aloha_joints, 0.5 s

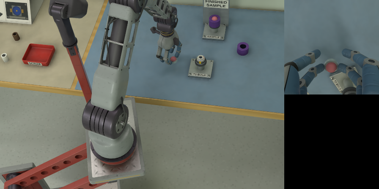R joints -57 36 113 -2 32 15, 546 422 894, 1 -2 -100, 72 70 -1, 46, tips 18 -31 146, 18 30 146, -18 22 145, -18 -24 146. Torso joints 445. Base. Camera 427 -897 2412, -2 60 -80, 99 -13 -11
[-0.994, 0.622, 1.973, -0.036, 0.557, 0.255, 0.36, 0.018, -0.031, 0.146, 0.018, 0.030, 0.146, -0.018, 0.022, 0.145, -0.018, -0.024, 0.146, 0.445, 0.000, 0.000, 0.000]

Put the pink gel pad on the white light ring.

[-0.800, 0.577, 1.876, -0.007, 0.688, -0.578, 0.36, 0.018, -0.031, 0.146, 0.018, 0.030, 0.146, -0.018, 0.018, 0.144, -0.018, -0.018, 0.145, 0.445, 0.000, 0.000, 0.000]
